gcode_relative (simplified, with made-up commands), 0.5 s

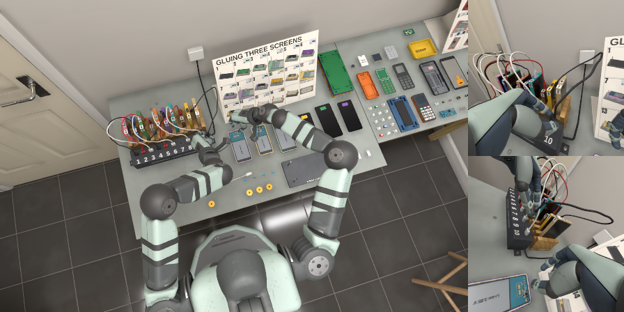R 584 -149 116, -12 13 -98, 74 67 -1, 11, tips 13 23 105, 13 56 105, 5 37 62, -8 34 55. L 568 -29 163, 49 -44 -76, -67 -74 0, 4, tips 12 -27 105, 13 -50 106, 6 -38 53, -8 -36 47. Base. Camera 185 6 1253, 25 -10 -96, -28 -96 2

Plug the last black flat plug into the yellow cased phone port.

T1 G91 G1 X0.0 Y0.0 Z0.0 A0.0 B0.0 C0.0 S10.9
T2 G91 G1 X-0.4 Y-4.3 Z23.1 A0.0 B0.0 C0.0 S0.0
